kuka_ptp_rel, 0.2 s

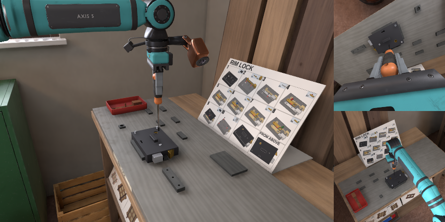R joints 2 7 82 0 91 8, 731 -25 229, 0 0 -100, 18 98 0, 33. Camera 464 -708 478, 37 84 -41, 92 -40 0

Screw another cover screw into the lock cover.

PTP_REL {A1 -0.68, A2 0.25, A3 -0.34, A4 -0.31, A5 0.28, A6 -19.14}
GRIP(23.4)
